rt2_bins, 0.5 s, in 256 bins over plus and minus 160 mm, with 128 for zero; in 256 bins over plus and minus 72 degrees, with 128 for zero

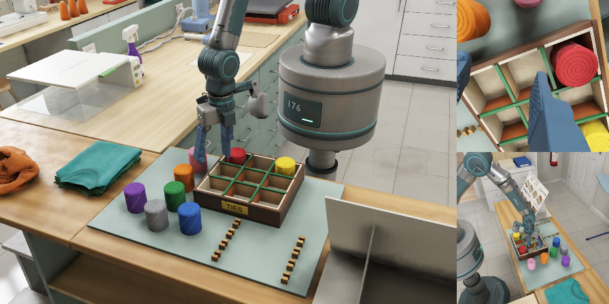R 522 10 112, -1 1 -100, -95 30 1, 64. Base. Camera 1172 685 703, -59 -60 -53, -70 72 -4

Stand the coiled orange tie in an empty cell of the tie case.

0 170 86 127 128 128 128 73 128 128 128
